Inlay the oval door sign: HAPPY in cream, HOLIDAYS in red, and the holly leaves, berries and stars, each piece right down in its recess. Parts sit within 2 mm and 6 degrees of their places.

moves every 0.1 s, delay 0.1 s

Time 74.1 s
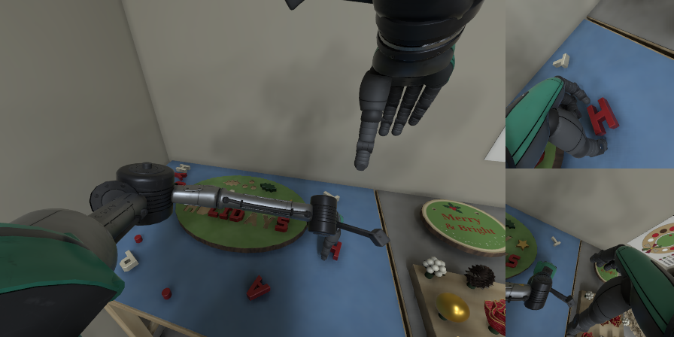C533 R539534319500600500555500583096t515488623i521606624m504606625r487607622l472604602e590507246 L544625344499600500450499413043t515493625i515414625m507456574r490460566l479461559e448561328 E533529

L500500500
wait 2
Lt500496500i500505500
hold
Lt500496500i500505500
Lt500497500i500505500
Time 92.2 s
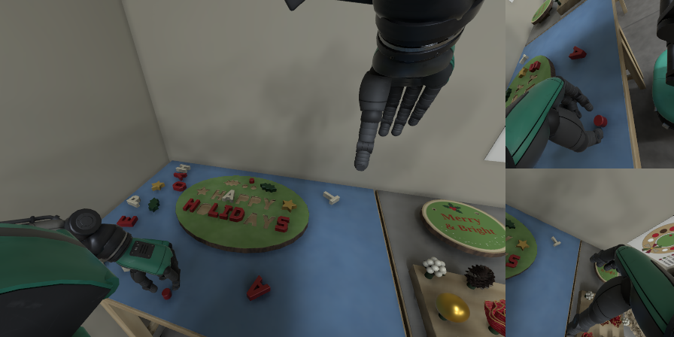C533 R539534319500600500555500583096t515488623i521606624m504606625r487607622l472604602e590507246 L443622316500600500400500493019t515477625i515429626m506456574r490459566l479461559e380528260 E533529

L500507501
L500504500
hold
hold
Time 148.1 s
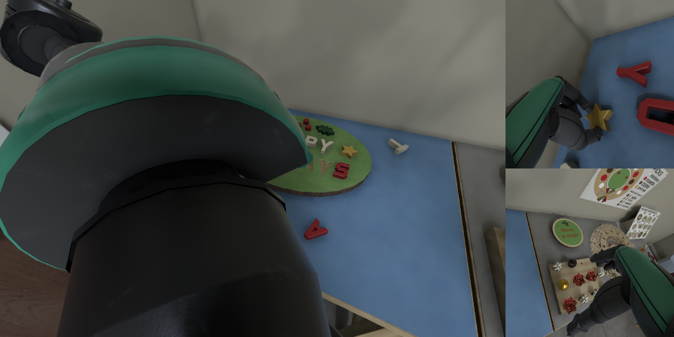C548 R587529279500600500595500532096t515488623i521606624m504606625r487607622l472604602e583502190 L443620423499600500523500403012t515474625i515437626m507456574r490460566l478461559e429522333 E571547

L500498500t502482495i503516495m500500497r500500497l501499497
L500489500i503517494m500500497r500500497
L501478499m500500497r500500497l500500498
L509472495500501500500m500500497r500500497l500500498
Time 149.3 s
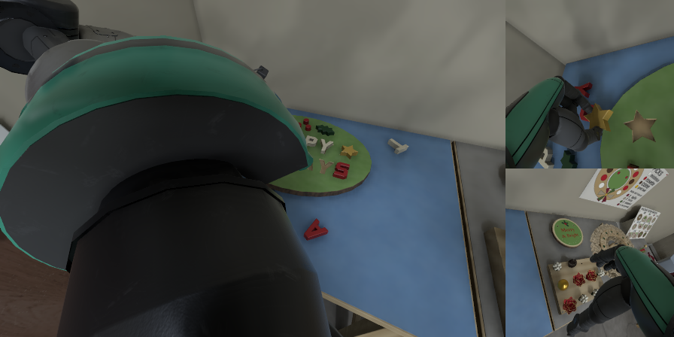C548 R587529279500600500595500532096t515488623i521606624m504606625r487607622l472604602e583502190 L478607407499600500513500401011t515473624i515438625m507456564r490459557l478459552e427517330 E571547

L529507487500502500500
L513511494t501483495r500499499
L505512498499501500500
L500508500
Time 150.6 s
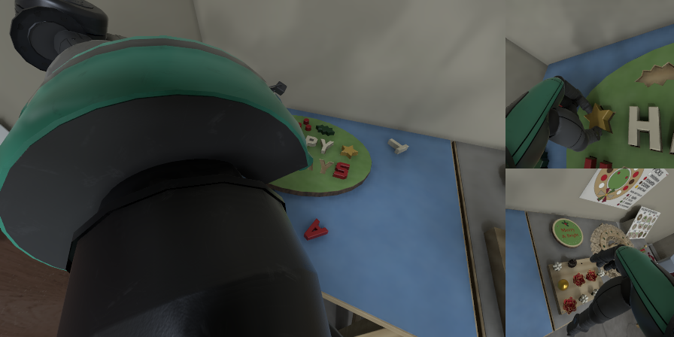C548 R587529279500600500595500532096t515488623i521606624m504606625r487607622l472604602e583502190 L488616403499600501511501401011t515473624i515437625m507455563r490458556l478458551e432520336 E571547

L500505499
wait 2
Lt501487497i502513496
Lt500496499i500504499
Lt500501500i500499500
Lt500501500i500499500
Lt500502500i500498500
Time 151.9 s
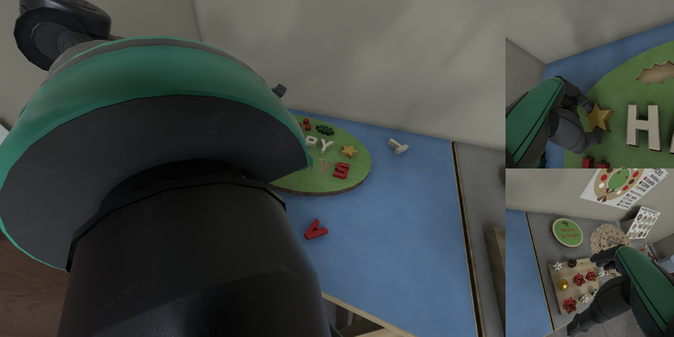C548 R587529279500600500595500532096t515488623i521606624m504606625r487607622l472604602e583502190 L488617403500600501511501401020t515478624i515430625m507456567r490460558l478458553e432521337 E571547

L500499500t500502501i500497500m499500506r500500507l501502506
L500491499t501494499i501507499m499500503r500500504l501501503
L499481500t501486498i502515498m500500499r500499500l500500499
L495476502500495500500t501482496i502518496m500500497r500500497l501500497
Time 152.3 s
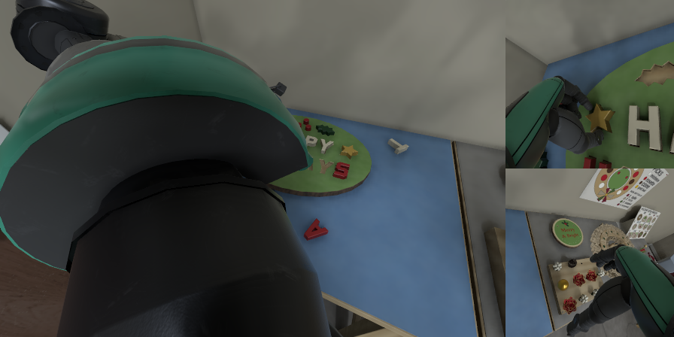C548 R587529279500600500595500532096t515488623i521606624m504606625r487607622l472604602e583502190 L488615403500600501511501401018t515477624i515430625m506457573r490460565l479461559e432520336 E571547

L489478506500488500500t501486497i502513497m500500497r500500497
L481486511500477500500t499510502i498490502m500500502r500500502l500500502e499504500
L474493517500468500500m500500502r500500502l500500502
L470498520499464500500i498487503m500500502
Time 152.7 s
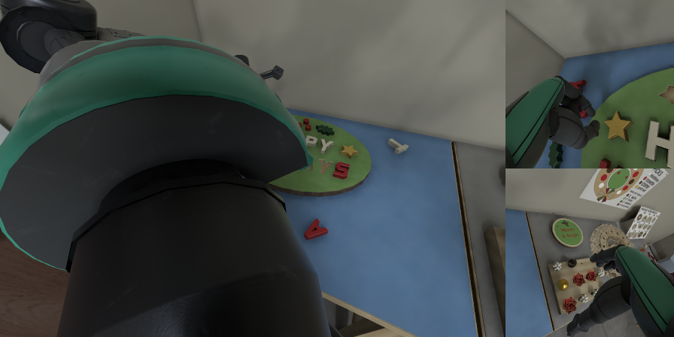C548 R587529279500600500595500532096t515488623i521606624m504606625r487607622l472604602e583502190 L482607406499600501532501405006t515469623i516437624m506457571r491460564l479461558e430519335 E571547

L469500520499463500500m500500502r500500502l500500501
L470502519500464500500
L473503517500467500500
L479508513500475501500m500499501
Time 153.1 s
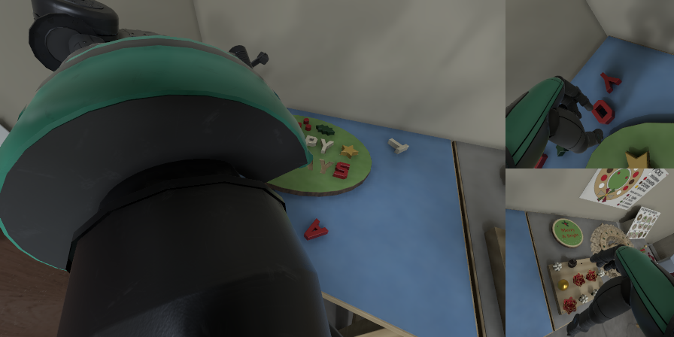C548 R587529279500600500595500532096t515488623i521606624m504606625r487607622l472604602e583502190 L470607414500600500574500433019t515477624i515429626m506457574r491460566l479461559e435522339 E571547

L486513508500483501500
L493516504500491501500
L498514501
L500508500
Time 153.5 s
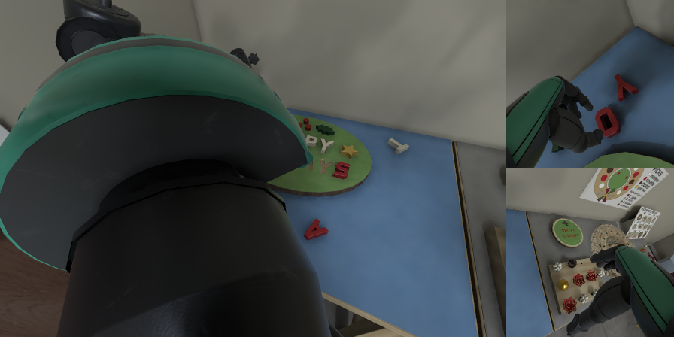C548 R587529279500600500595500532096t515488623i521606624m504606625r487607622l472604602e583502190 L465613417499600500587501451020t515478624i515429626m506456574r491460566l479461559e440525343 E571547

hold
hold
L500502501500501500500t500502500i500498500
L501505503t500508500i500492500
L502507504499501500500t500513500i500487500
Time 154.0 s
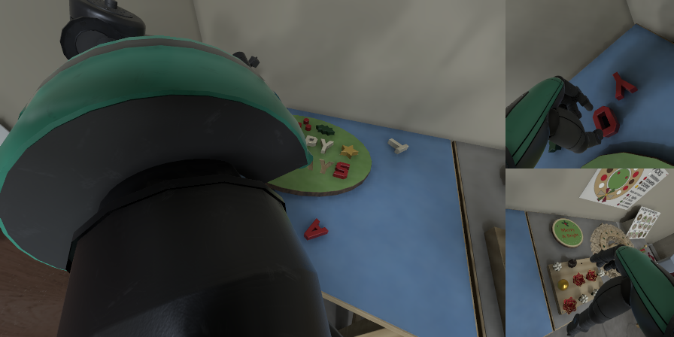C548 R587529279500600500595500532096t515488623i521606624m504606625r487607622l472604602e583502190 L465614417499600500587501450020t515478624i515428626m506456574r491460566l479461559e441526344 E571547

L503507504t501513500i500488500
L502509503500501500500
L501510501t500504500
L500509500
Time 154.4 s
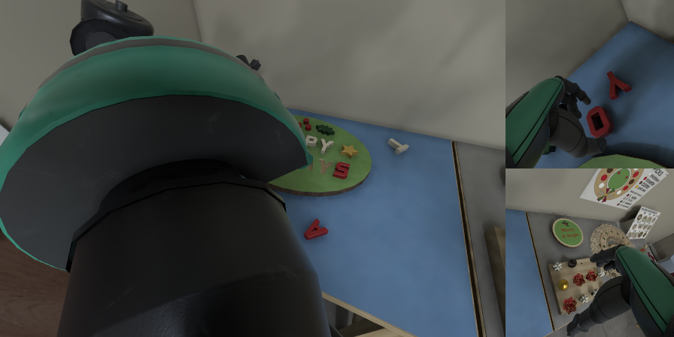C548 R587529279500600500595500532096t515488623i521606624m504606625r487607622l472604602e583502190 L466617418499600499586500449041t515492624i515415626m506456575r491460566l479461559e443527346 E571547

L500507500
hold
L500501500
hold
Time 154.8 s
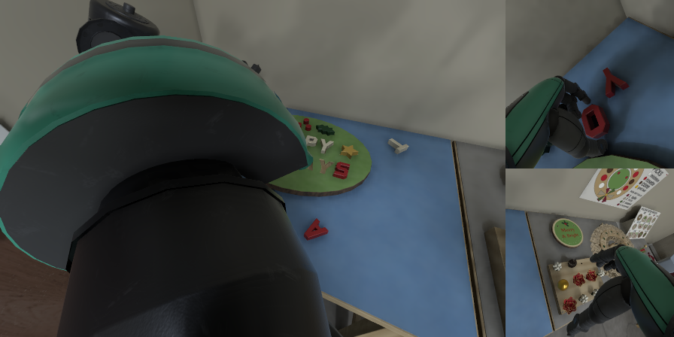C548 R587529279500600500595500532096t515488623i521606624m504606625r487607622l472604602e583502190 L466620419499600499586501449043t515493624i515414626m506456575r491460566l479461559e445528347 E571547

hold
Lt500495500i500504500
hold
Lt500495500i500504500
Lt500496500i500504500
Li500504500
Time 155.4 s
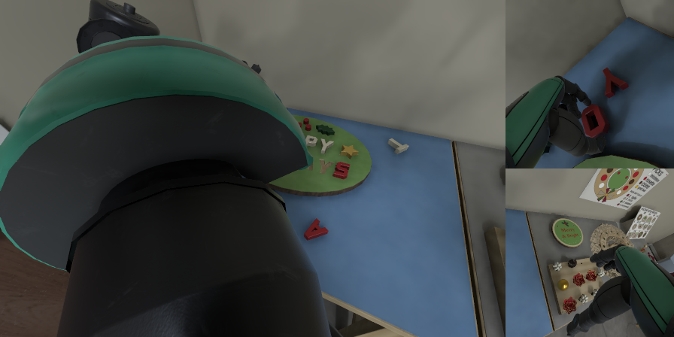C548 R587529279500600500595500532096t515488623i521606624m504606625r487607622l472604602e583502190 L466620419499600500586501449036t515488624i515418626m506456575r491460566l479461559e445528347 E571547

Lt500497500i500505500
Lt500497500i500505500
Lt500496500i500506500
L500494500i500504499
L500484499t501490499i501510498m500500497r500500498l500500498
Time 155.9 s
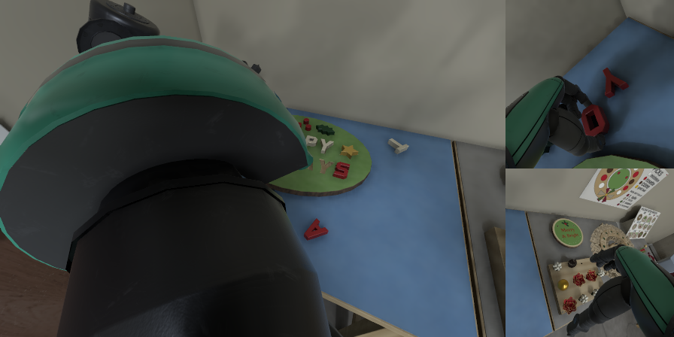C548 R587529279500600500595500532096t515488623i521606624m504606625r487607622l472604602e583502190 L466620419499600500586501449031t515486625i515423626m506456575r491460566l479461559e445528347 E571547

L501475497500503500500t502483497i502516497r500500497e486495491
L505471492500509500500t502482497i502516497m500500497l501500497
L510474483500517500500t501481497i501518497m500500497r500500497
L517481473500528500500i501518496m500500497r500500497l501499498
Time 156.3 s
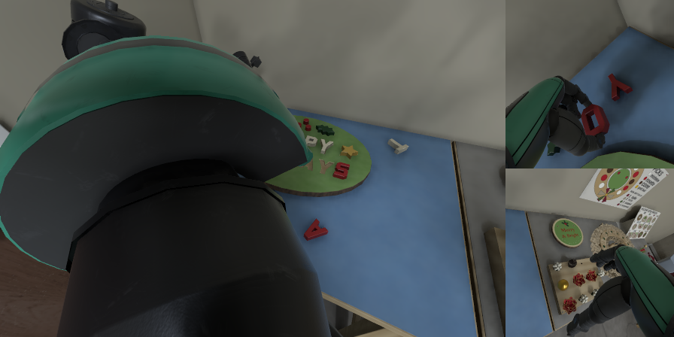C548 R587529279500600500595500532096t515488623i521606624m504606625r487607622l472604602e583502190 L467612417499600500583501445029t515484624i516424625m506456572r491460564l479461557e440526343 E571547

L522488467500535500500m500500497l500500498
L524493465500538500500m500500497r499500497l500500498
L524497464500538499500e479486474
L524499464500538499500m500500497r500499497l500499498e481488475
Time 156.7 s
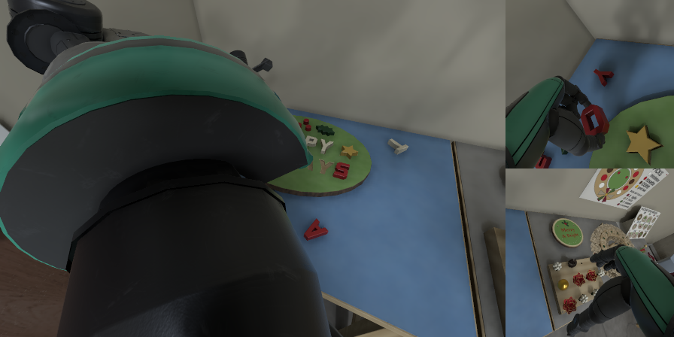C548 R587529279500600500595500532096t515488623i521606624m504606625r487607622l472604602e583502190 L475607406498600500552501414029t515484624i514425625m506456568r490460560l479460554e430519334 E571547

L524501465500538499500e484489477
L523502465499538500500m500500497r500499498l500499498e489487481
L522504465499537500500
L522504467499536500500
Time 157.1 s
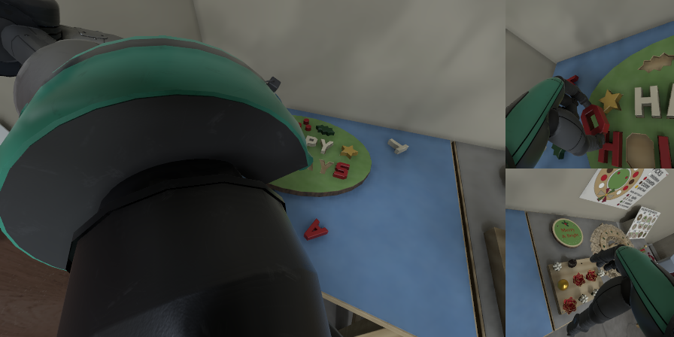C548 R587529279500600500595500532096t515488623i521606624m504606625r487607622l472604602e583502190 L484607391499600500501500400029t515484624i514425625m506456565r490459558l479459552e424514325 E571547

L519505472500530499500m500499499r500499499l500499499
L514506480500522499500
L507509489499512499500
L503512496499505500500r499499499
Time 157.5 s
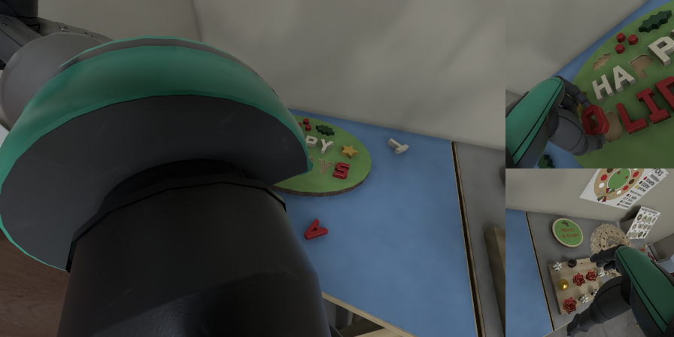C548 R587529279500600500595500532096t515488623i521606624m504606625r487607622l472604602e583502190 L492608380499600501460500408029t515484624i514425625m506455563r490458556l478458551e423510322 E571547

L501510500
L500505500
hold
hold
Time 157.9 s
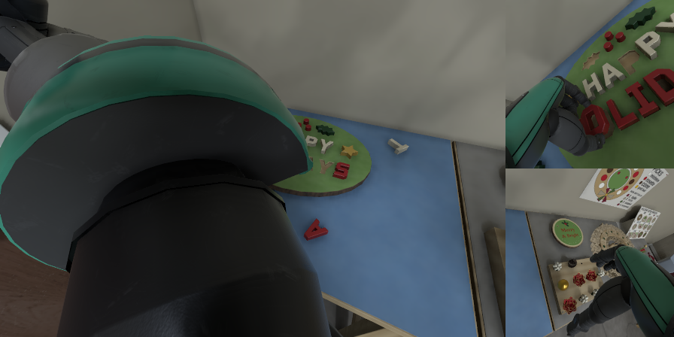C548 R587529279500600500595500532096t515488623i521606624m504606625r487607622l472604602e583502190 L493612379499600500456500410029t515484624i514425625m506455563r490458556l478458551e423512323 E571547

hold
L500504500500501500500
L500507500499502501500
L500509500t500482497r500499500
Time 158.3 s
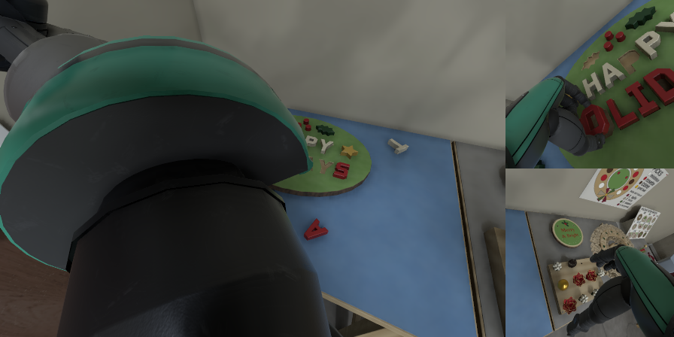C548 R587529279500600500595500532096t515488623i521606624m504606625r487607622l472604602e583502190 L493613379499600500456500410029t515484624i514425625m506455563r490458556l478458551e423512324 E571547

L500507500
L500507499
L500507500
L500505500
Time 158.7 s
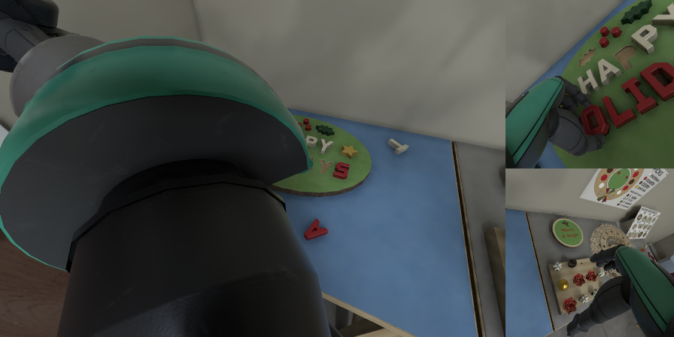C548 R587529279500600500595500532096t515488623i521606624m504606625r487607622l472604602e583502190 L493616379498600499454498411029t514484624i514425625m506455563r490457556l478458551e424514325 E571547

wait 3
Lt500491499i501509499
Lt500499500i500500501
Lt500501500i500499500
Lt500501500i500498500
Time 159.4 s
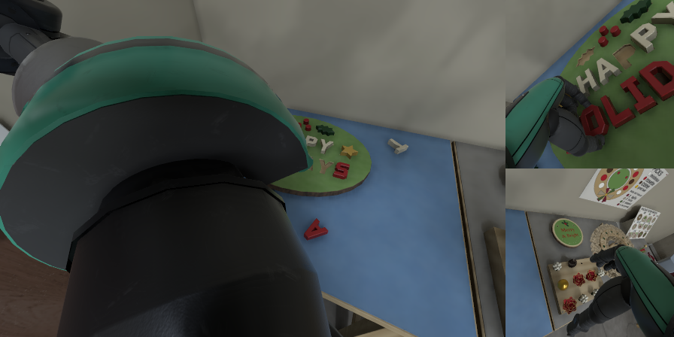C548 R587529279500600500595500532096t515488623i521606624m504606625r487607622l472604602e583502190 L493617379499600500454499411031t514486624i514425625m506455563r490457556l478458551e424515326 E571547

Lt500501500i500497500
Lt500502500i500496500
Lt500504500i500492500m500501504r500502503l500501503
Lt501504500i501491501m500501506r500503504
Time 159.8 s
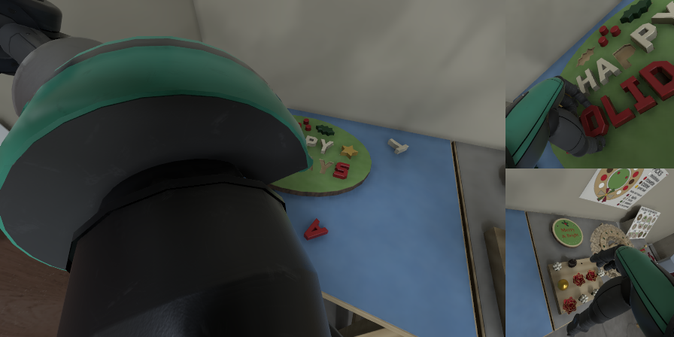C548 R587529279500600500595500532096t515488623i521606624m504606625r487607622l472604602e583502190 L493617379499600500454499411033t514488625i514424625m506455563r490457556l478458551e424515326 E571547

Li501491501m500500506r500502507l501502506
Lt501500500i501492501m500500506l500501503
L500496501m500500505r500501503l500500503
L500486500t500498500i500494500m500501504r500500502l500500502
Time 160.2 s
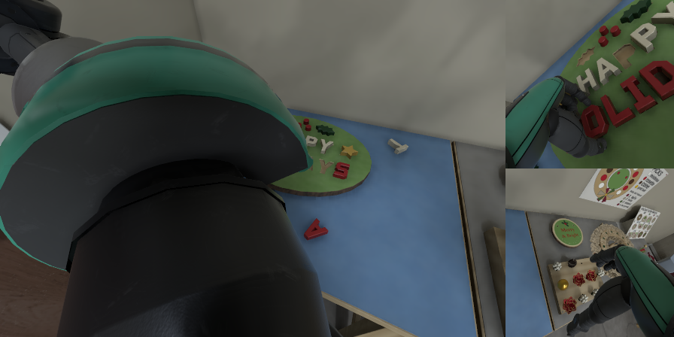C548 R587529279500600500595500532096t515488623i521606624m504606625r487607622l472604602e583502190 L493617379499600500454499411039t515491625i515418626m506456570r490460563l478460556e424515326 E571547

L495478502500502500500i500500499r500500502
L485477505500504500500t500499500i500503500m500500501r500500502
L469482512500508500500i499504500l501500501
L451490520500513500500r500500501
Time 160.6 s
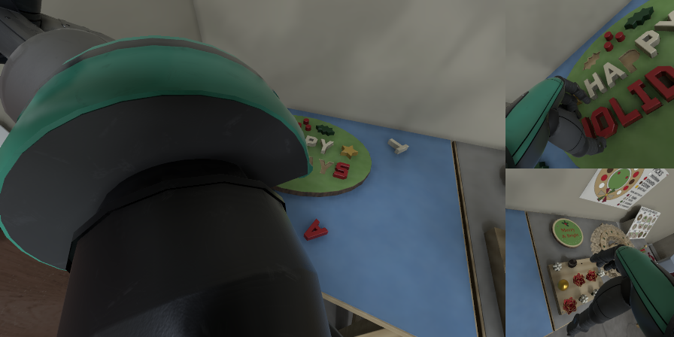C548 R587529279500600500595500532096t515488623i521606624m504606625r487607622l472604602e583502190 L490610379498600499452499412039t515489625i515415625m506457574r490460565l478460558e424507322 E571547

L439495527500517499500
L434498529501519499500i500501500l500501501
L436500527500519499500
L439503524500518499500
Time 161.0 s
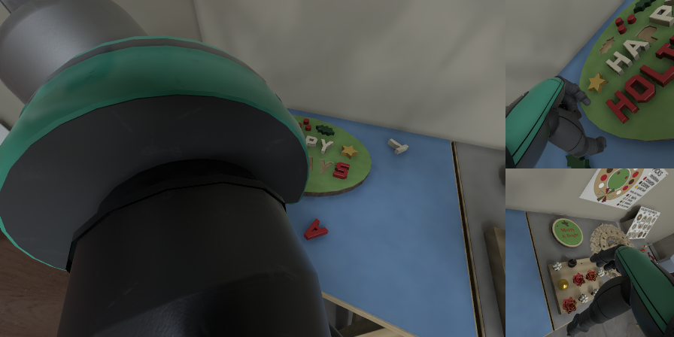C548 R587529279500600500595500532096t515488623i521606624m504606625r487607622l472604602e583502190 L468607389499600500435499424038t515489625i514417626m506456574r490460566l479460559e437491325 E571547

L448506520500515500500
L463511514500510500500
L479515508500506500500
L492516504
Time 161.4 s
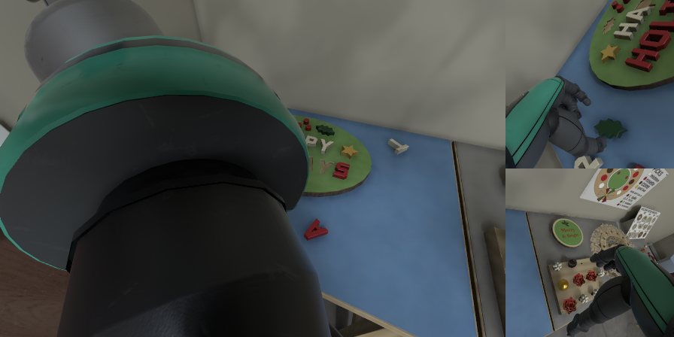C548 R587529279500600500595500532096t515488623i521606624m504606625r487607622l472604602e583502190 L447609397499600500420500440037t515489625i515417626m506456574r490460566l478461560e441498333 E571547

L499512501
hold
hold
hold
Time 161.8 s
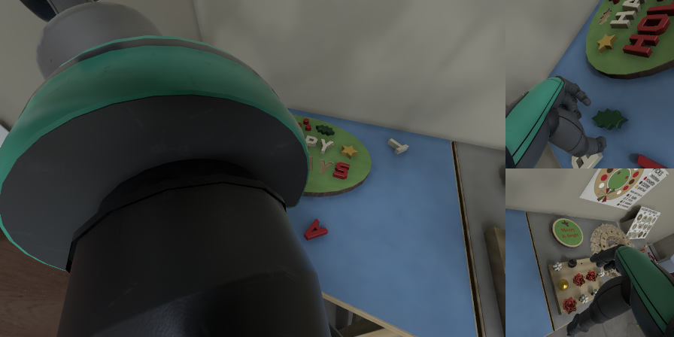C548 R587529279500600500595500532096t515488623i521606624m504606625r487607622l472604602e583502190 L445614398499600500419500441037t515489625i515417626m506456574r490460566l478461560e440503335 E571547

L504504494t500498500i500502500
L507509489499500500500t500496500i500504500
L506512491i500504500
L503512496t500496500i500505500
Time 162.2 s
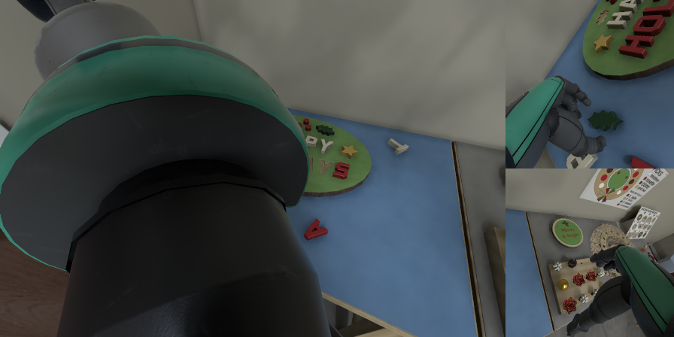C548 R587529279500600500595500532096t515488623i521606624m504606625r487607622l472604602e583502190 L446616396499600500419499441035t515488625i515419626m506456574r490460566l478461560e439503335 E571547

L501510500t500496500i500504500
L500507500t500501500i500501500
L499504500t500495499i501506499l501500499
Lt500498500i500501500l501500500
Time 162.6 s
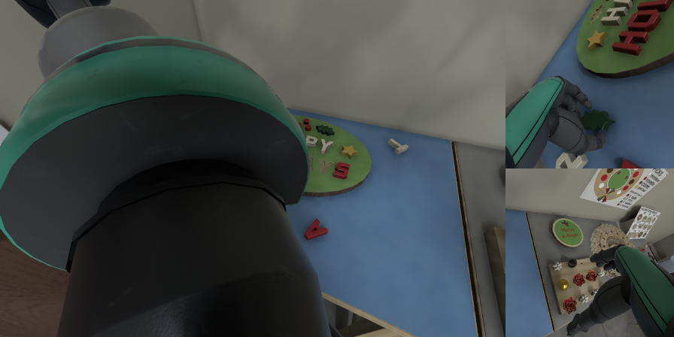C548 R587529279500600500595500532096t515488623i521606624m504606625r487607622l472604602e583502190 L447620395499600499419499441029t515484625i515424626m506456574r490460566l478461560e439505336 E571547

Lt500495499i500506499
Lt500500501i500498500
Lt500501500
Lt500496500i500504500
Li500504500
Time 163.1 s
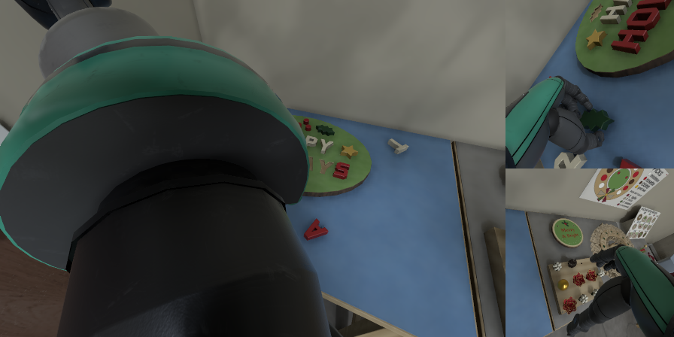C548 R587529279500600500595500532096t515488623i521606624m504606625r487607622l472604602e583502190 L447621395499600499419499441025t515481625i515426625m506456574r490460566l479461559e439505336 E571547

Lt500495500i500504500
Lt500496500i500504500
Lt500496500
Lt500496500i500504500
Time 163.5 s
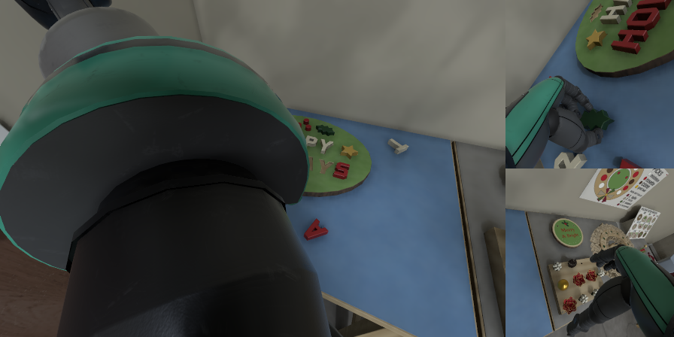C548 R587529279500600500595500532096t515488623i521606624m504606625r487607622l472604602e583502190 L447621395499600499419499441017t515476624i515430625m506456574r490460566l479461559e439505336 E571547

Lt500496500i500504500
Lt499500500i500501500
Lt500494498i500506498m500500499r500500499l500500499
Lt501488496i502512496m500500497r500500497l500500497
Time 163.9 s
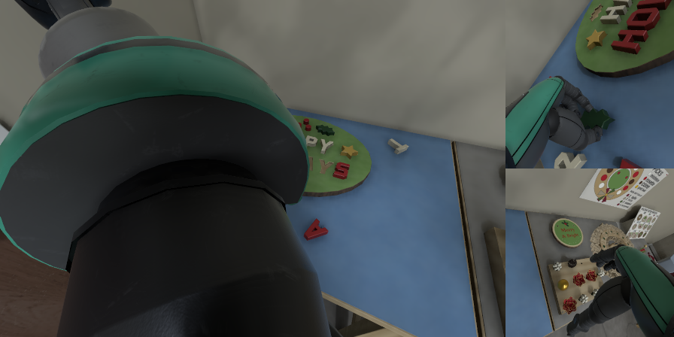C548 R587529279500600500595500532096t515488623i521606624m504606625r487607622l472604602e583502190 L447621395499600499419499441014t515473625i515433626m506456574r490460566l479461559e439505336 E571547

Lt502483495i502516495
Lm500500497r500500497l501500497
L500494500m500500497r500500497l501499498
L500483500m500500497l501499498
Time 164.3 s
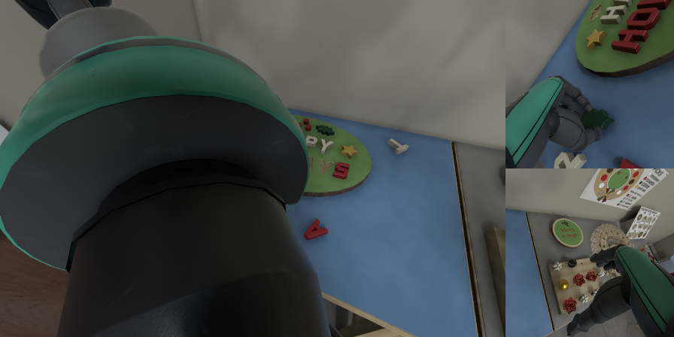C548 R587529279500600500595500532096t515488623i521606624m504606625r487607622l472604602e583502190 L447621395499600499419499441011t515472624i515435625m506456571r490460563l479461556e439505336 E571547

L505474501500497500500m500500497r500500497l500500498
L513470502500493500500m500500497l500500498
L529474505500486500500m500500497r500499497l500500498
L546481510500478500500
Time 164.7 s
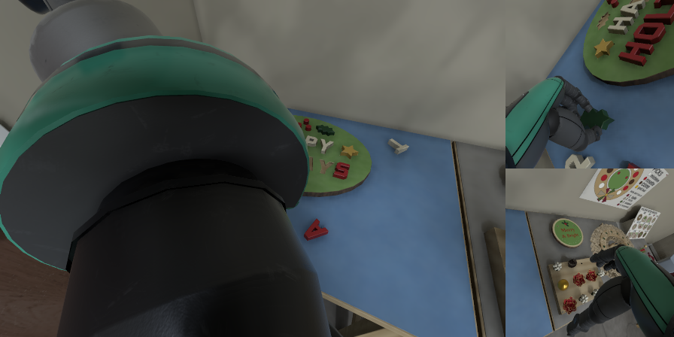C548 R587529279500600500595500532096t515488623i521606624m504606625r487607622l472604602e583502190 L449612396499600499422499438011t515472624i515435625m507456567r490460560l479460554e440498333 E571547

L559488512500472499500m500500497r500499498l500499498
L563493513500470499500
L563496512500470500500e482519499
L562498512500470500500m500499499r500499499l500499499e481534508
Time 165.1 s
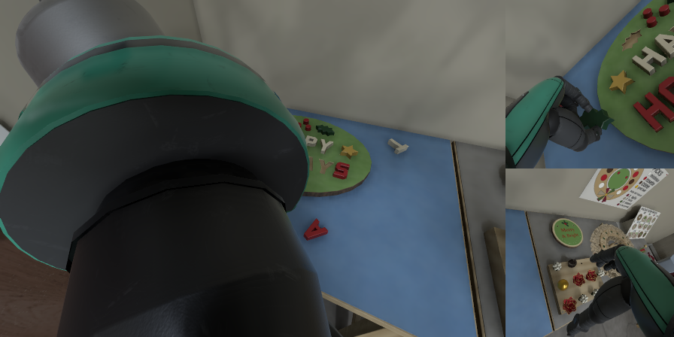C548 R587529279500600500595500532096t515488623i521606624m504606625r487607622l472604602e583502190 L470607400500600500448500415011t515472624i515435625m507456564r490459557l478459552e441493330 E571547

L562499513500470500500
L562500514501470500500
L562503514501470500500r499498499
L560504514501471501500
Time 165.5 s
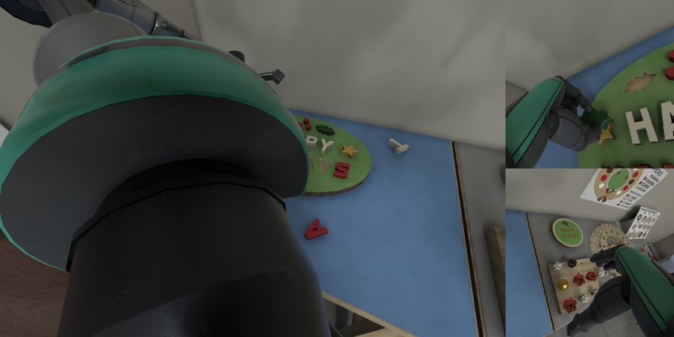C548 R587529279500600500595500532096t515488623i521606624m504606625r487607622l472604602e583502190 L495606405500600499487499401012t515472624i515435625m507455563r490458556l478458551e439507337 E571547

L550505510501476501500
L535507507501483500500
L519510504501490500500
L508512502
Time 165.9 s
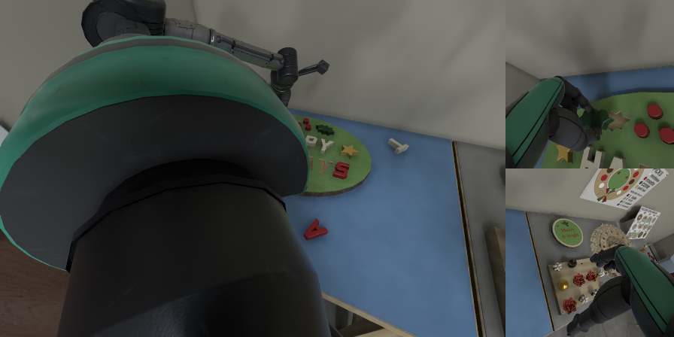C548 R587529279500600500595500532096t515488623i521606624m504606625r487607622l472604602e582502190 L515608409500600500520500402012t515472624i515435625m507455563r490457556l478458551e451522349 E571547

L502511500
hold
L500502500500500500500
hold
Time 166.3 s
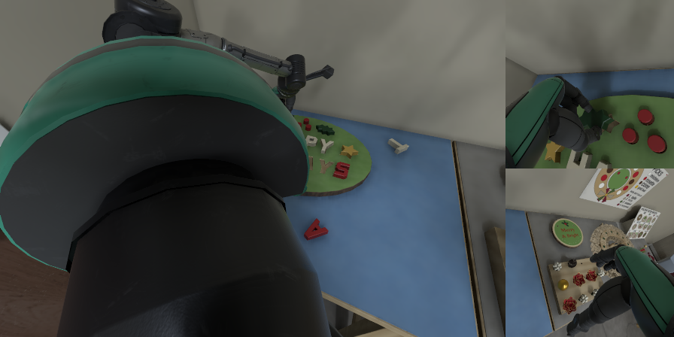C548 R587529279500600500595500532096t515488623i521606624m504606625r487607622l472604602e583502190 L518612410500600500524501403012t515472624i515435625m507455563r490457556l478458551e454526351 E571547

hold
L500503499500501501500
L500507499500502502500
L500508499
